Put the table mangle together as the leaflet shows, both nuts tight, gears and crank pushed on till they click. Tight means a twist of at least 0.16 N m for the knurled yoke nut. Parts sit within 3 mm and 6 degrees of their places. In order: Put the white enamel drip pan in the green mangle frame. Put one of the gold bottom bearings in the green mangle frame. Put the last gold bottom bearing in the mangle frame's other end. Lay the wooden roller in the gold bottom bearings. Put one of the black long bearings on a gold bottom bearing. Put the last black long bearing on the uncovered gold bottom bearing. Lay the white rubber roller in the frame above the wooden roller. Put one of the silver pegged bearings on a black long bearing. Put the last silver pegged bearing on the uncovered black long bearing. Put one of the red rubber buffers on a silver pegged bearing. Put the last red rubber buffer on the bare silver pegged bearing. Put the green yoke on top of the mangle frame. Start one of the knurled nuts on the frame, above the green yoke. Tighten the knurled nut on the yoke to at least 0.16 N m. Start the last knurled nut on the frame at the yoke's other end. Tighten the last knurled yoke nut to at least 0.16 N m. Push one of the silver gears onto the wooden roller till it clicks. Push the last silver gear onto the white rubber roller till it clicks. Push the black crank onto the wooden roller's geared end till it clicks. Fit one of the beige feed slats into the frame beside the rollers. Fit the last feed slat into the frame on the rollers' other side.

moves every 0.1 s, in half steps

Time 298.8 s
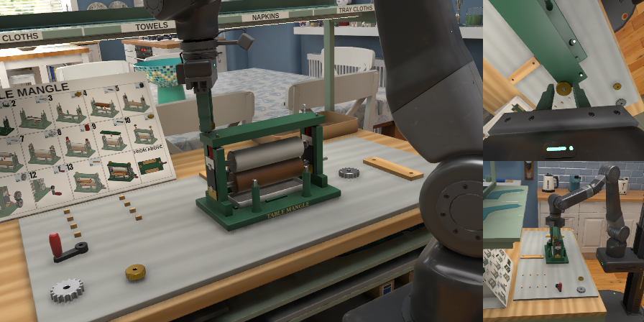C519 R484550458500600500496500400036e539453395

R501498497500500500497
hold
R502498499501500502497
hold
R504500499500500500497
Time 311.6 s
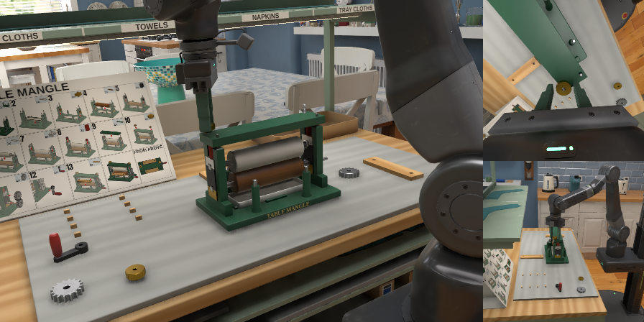C519 R484550458500600500495500400039e539453395

hold
R504498499500500500497
hold
R502498499500500500497
hold
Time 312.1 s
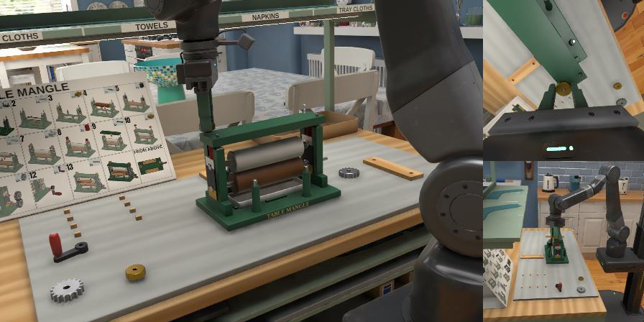C519 R484550458500600500495500400030e540453395

R502500499500500500497
hold
R500500500500500500497
hold
hold
R502498499
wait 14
R502498499500514500500
R502498499500546500500
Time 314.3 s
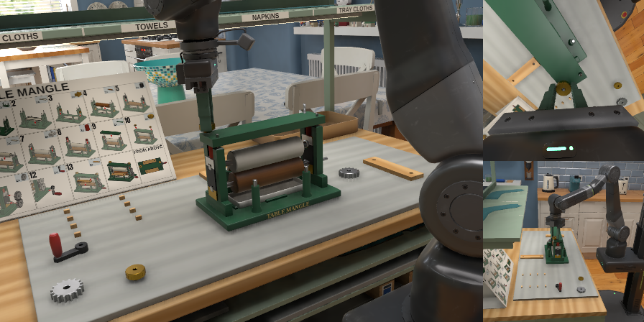C519 R484550458500600500491500400029e540453395

R502498499500570500500
R502498499502578499500
R502498499502580499500
R502498499500580500500
R502498499500580500500
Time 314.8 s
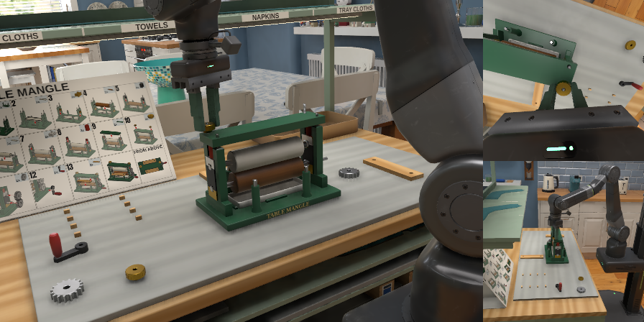C519 R484550457500600500429501430029e539453395

R502498499502580499500
R500498500502580499500
R500498500500580500500
R502498499500580500500
R502498499502580499500
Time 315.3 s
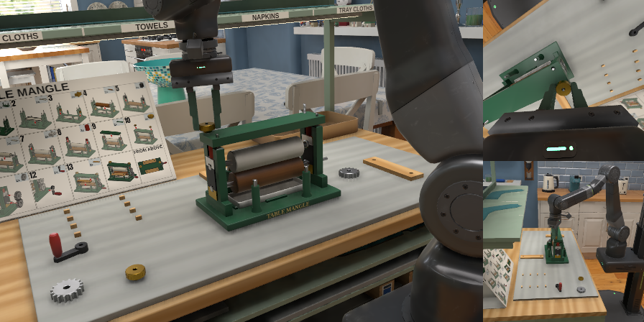C519 R484550457501600500400501497029e539453395

R502498499502580499500
R502498499500580500500
R502498499500580500500
R502498499500580500500
R502498499502580499500
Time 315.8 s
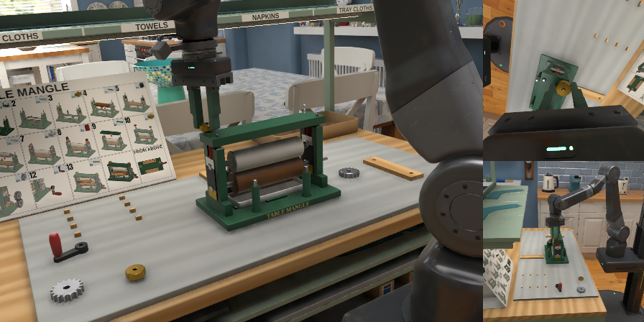C519 R484550457501600499425501566029e539453395

R502498499502580499500
R502498499500580500500
R502498499500580500500
R502498499500580500500
R502498499500564500500
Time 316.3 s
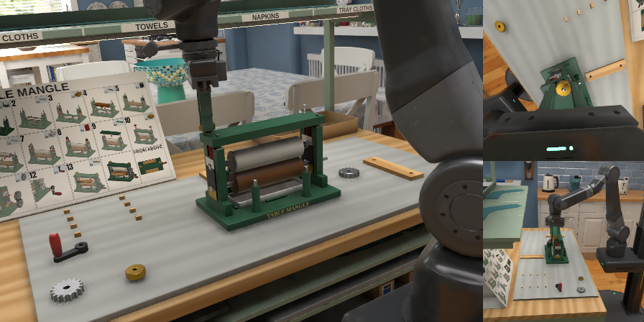C519 R483550457501600499490501599029e539453395

R502498499500534500500
hold
hold
R502498499500500500516
hold
hold
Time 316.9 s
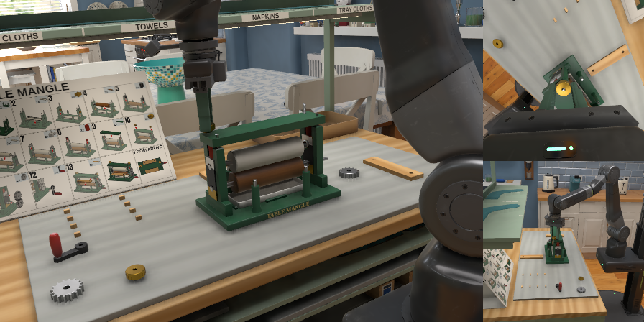C519 R483550457501600499505501600029e539453395

hold
hold
hold
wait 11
R502500499500488500500
R502500499500464500500
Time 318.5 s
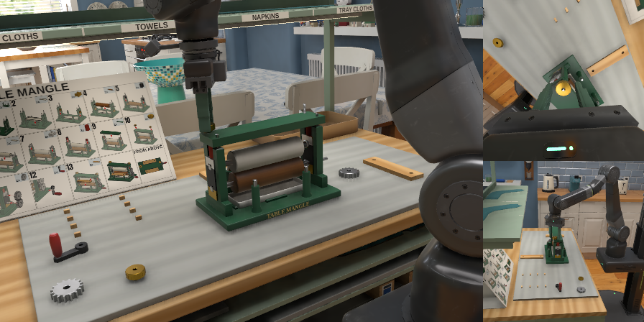C519 R483550457501600498501501600045e539453395

R501498497500446500500
R503498497500438500500
R504498499501438502500
R502498499499438503500
R502498499498438501500
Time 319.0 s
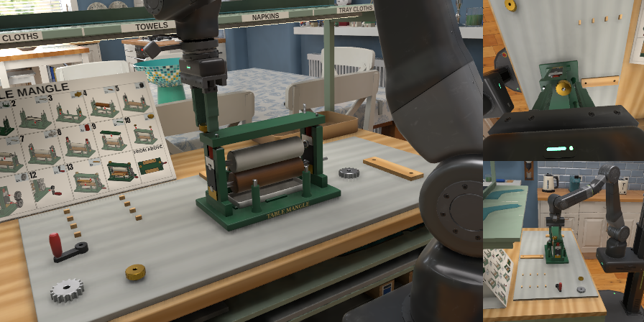C519 R484550457501600499449501586045e539453395

R502500499500438500500
R502500499500438500500
R504498499500438500500
R502498499500438500500
R502498499500438500500
